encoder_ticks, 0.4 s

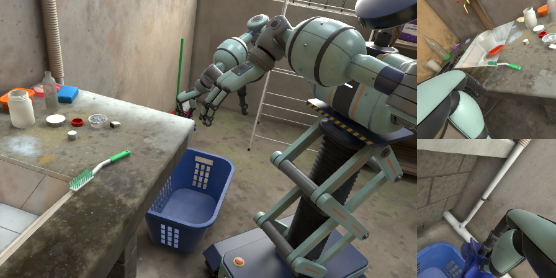R joints 78 100 -107 125 35 -51 80, 373 -500 698, -3 2 -100, 87 -50 -3, 4, tips 11 31 125, 21 49 125, 4 52 127, -12 48 122. L joints 113 19 -91 105 -105 88 -93, 518 -18 988, 0 0 -100, -100 0 0, 96, tips 15 12 123, 21 -106 124, 4 -106 125, -13 -107 122. Torso joints 253. Camera 924 548 1343, -46 -71 -53, -87 47 13
2931,3190,826,3472,2441,1472,2957,4,11,31,125,21,49,125,4,52,127,-12,48,122,3337,2259,1008,3243,855,3048,989,96,15,12,123,21,-106,124,4,-106,125,-13,-107,122,253

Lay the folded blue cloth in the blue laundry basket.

2838,3076,726,3368,2251,1487,3274,0,17,51,120,20,38,121,5,43,123,-12,47,121,3337,2259,1008,3243,855,3048,988,96,15,12,123,21,-106,124,4,-106,125,-13,-107,122,253
